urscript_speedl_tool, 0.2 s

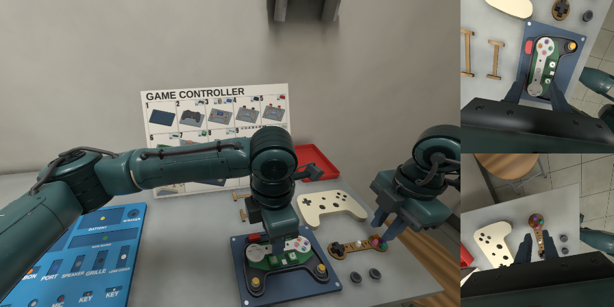R 329 387 263, 0 100 0, 16 0 -99, 22. L 84 372 238, 13 99 3, 18 0 -98, 48. Base. Head 0 36. Camera 449, 0 58 81, 100 0 0

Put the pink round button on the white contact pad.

speedl(in_tool([0.000, 0.000, 0.000, 0.00, 0.00, 0.00]), a=5) # right
rq_move(204) # right
speedl(in_tool([-0.069, -0.005, -0.063, -0.01, 0.55, 0.03]), a=5) # left
rq_move(107) # left
set_base([0.000, 0.000, 0.00])
set_head([0.00, 0.00])
